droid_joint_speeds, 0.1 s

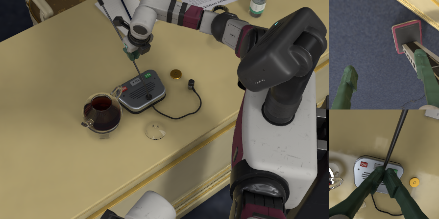R joints 13 50 75 -140 82 -142, 428 -458 163, 16 -17 -97, -71 -70 0, 0. L joints 4 130 126 -54 71 -150, 271 287 474, 0 0 -100, 0 -100 0, 100. Torso joints 880. Camera 242 641 1553, 3 -55 -84, -99 -14 5

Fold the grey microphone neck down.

[0.39, -0.13, -0.95, 0.03, -0.19, -0.53, 1.00, -0.02, 0.02, -0.01, 0.01, -0.02, -0.02, 0.00, 0.000]
